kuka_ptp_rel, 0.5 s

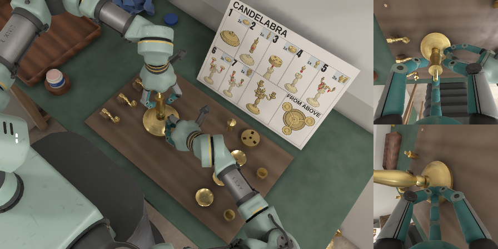R joints 54 37 -77 113 -127 47 -19, 450 21 47, 18 76 -62, -14 -61 -78, 0, tips 0 -9 147, 6 0 147, -6 0 147. L joints 99 24 -99 107 -114 98 -12, 457 67 152, 0 0 -100, 44 -90 0, 37, tips 0 27 146, 23 -13 146, -23 -13 146. Torso joints 355. Base. Camera 73 -321 1011, 38 28 -88, 64 -77 3

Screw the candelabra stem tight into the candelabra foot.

R: PTP_REL {A1 -0.07, A2 -0.02, A3 -0.03, A4 -0.08, A5 0.00, A6 -0.08, A7 -0.05}
R: GRIP(0.3)
L: PTP_REL {A1 -5.52, A2 0.31, A3 7.73, A4 -0.46, A5 -7.24, A6 8.92, A7 54.62}
L: GRIP(37.6)
